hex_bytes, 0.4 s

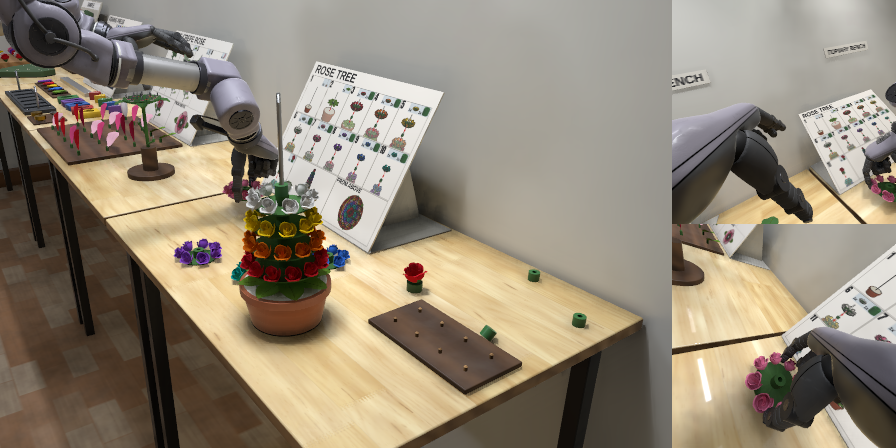R -182 426 1187, -12 99 3, 31 1 95, 46, tips 14 6 124, 24 89 126, 5 44 63, -12 42 56, -28 39 51. L -368 211 1367, 64 75 -16, -74 56 -36, 96, tips 15 12 123, 26 -105 124, 5 -106 125, -16 -106 122, -40 -102 103. Base. Camera 468, 0 39 92, 100 0 0

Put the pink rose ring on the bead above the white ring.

81F7FA783800800800AE7800800800800800800800800800800800800800800800800800800800800800000800800800800800800800800800800800800800800800800800800
